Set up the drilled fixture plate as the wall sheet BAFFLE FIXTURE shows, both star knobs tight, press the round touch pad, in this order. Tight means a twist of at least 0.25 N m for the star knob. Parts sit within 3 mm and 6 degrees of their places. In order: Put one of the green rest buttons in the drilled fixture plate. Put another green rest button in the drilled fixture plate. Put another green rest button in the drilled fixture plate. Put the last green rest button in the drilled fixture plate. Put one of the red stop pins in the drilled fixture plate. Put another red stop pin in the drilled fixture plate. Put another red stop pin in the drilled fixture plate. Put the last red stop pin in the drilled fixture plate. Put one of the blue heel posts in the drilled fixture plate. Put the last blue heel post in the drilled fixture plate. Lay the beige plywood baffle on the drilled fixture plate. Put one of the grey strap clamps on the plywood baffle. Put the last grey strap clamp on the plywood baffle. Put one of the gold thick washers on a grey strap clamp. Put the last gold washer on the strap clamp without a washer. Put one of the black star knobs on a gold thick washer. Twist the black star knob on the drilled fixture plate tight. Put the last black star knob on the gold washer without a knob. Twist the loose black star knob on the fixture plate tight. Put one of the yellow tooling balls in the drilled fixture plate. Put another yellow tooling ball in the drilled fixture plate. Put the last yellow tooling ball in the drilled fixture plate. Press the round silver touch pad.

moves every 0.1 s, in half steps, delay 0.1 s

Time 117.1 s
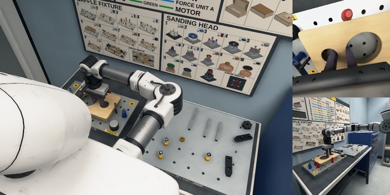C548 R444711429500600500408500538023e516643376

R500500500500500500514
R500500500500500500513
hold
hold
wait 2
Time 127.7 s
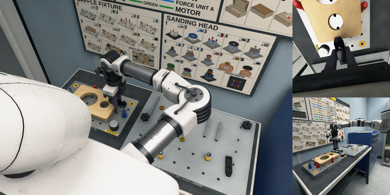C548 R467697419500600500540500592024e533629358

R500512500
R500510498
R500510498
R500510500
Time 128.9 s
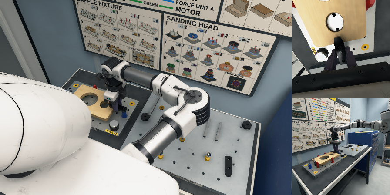C548 R467705419500600500540500592024e533633359

R500508498
hold
hold
hold
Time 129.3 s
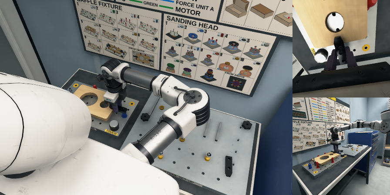C548 R467706419501600500540500592024e533633359

R500502500500502502514
R500502500500502502508
R500502500500500500500
hold
R500498500
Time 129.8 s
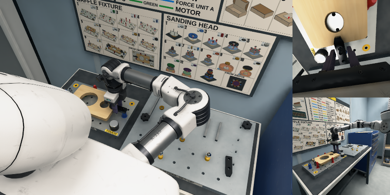C548 R467706419501600500540500592032e533634359

R502484500
R506472498500502500500
R526468485500510500500
R547472469500516500500
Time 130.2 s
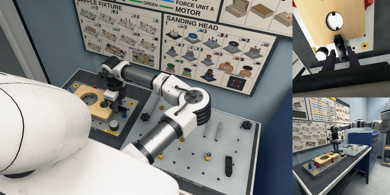C548 R468703418501600500541500591032e534632358

R571478456500522502500
R587486448500528502506
R597494445500532500500
R597498443500532500500
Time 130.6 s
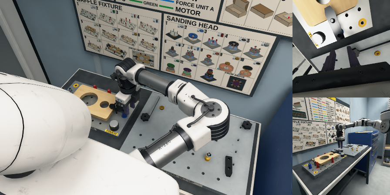C548 R484699409500600500557500582032e542628344

R593498443498532500500
R590498442498534500500
R591498444498536498500
R591500444500536498500
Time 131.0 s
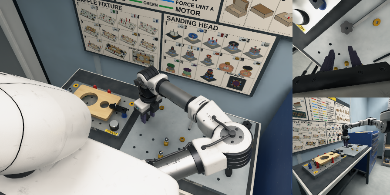C548 R501698398500600500573500569038e550627323

R591500446500536500500
R593500445500536500500
R593500447498536500500
R591500446498536500500
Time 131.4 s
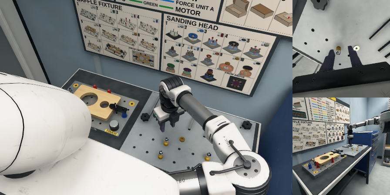C548 R522698385500600500590500544038e553625303

R591498444500536500500e494506418
R592498441500536500500
R593498443500536500500
R593500443498534498500
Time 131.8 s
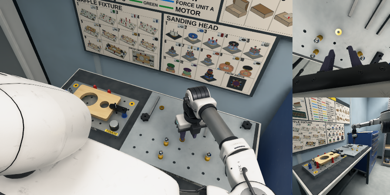C548 R542698373499600500598501519038e551626286

R593500445498534498500
R593502445500534500500
R589506448500530500500
R583512450500526498500
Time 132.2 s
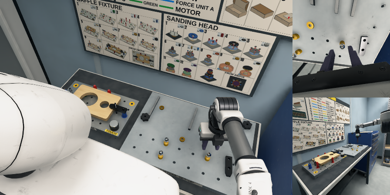C548 R561698361499600500600501494038e548626274

R573518456500524498500
R561522462500520500500
R543530473500516500500
R528534481500510498500
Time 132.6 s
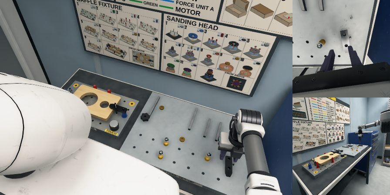C548 R575702352499600500598501478038e547629268

R514530490500506498500
R504520496
R500510500
R500504502
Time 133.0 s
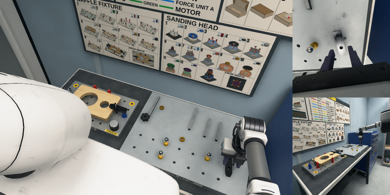C548 R578708351500600500597500474038e547632267

hold
hold
R500512500500498500500
R498524498
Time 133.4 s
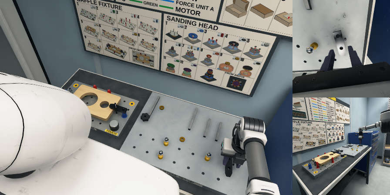C548 R578708351500600500597500475038e547632267

R498532500500498500500
R500530500
R500526500
R500520500
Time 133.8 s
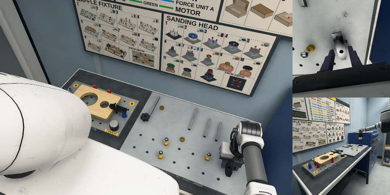C548 R578714351500600500597500476038e548635268

hold
hold
R500500500500500500473
hold
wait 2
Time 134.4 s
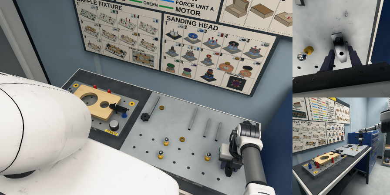C548 R578716351500600500597500476038e548636268

hold
hold
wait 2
R500498500
R500484500
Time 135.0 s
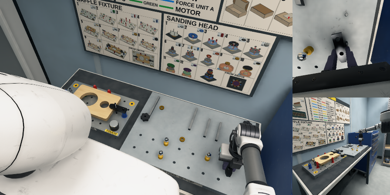C548 R578716351500600500597500476024e548636268

R498466502
R494444502500496500500
R488428506500490500500
R468420515500486500500
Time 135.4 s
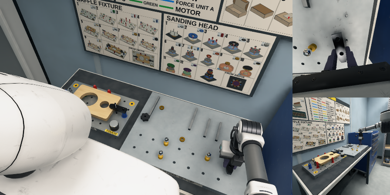C548 R577710351500600500597500477024e547633267

R445424527500484500500
R427440538498482500500
R415458546498480502500
R407478551500480502500
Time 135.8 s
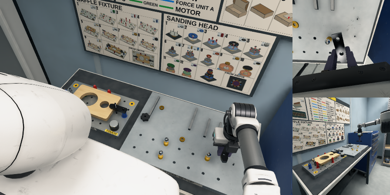C548 R567695356501600500599499488024e546624269

R403488553502480500500
R403494553500478500500
R405496553500478502500e515500556
R405498553500478502500
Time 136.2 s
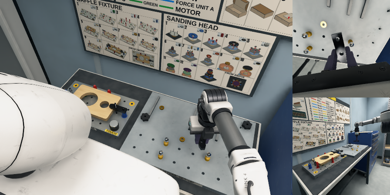C548 R547691367501600500600499503024e548621278

R403498555500478500500
R403498555500476500500
R403498553500476502500
R405500551502476502500
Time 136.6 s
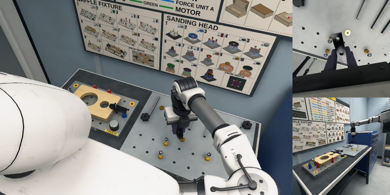C548 R527691379501600499598500520024e550620292

R405498551502476500500
R403496553500476500500
R401496557500476500500
R401498557500476500500
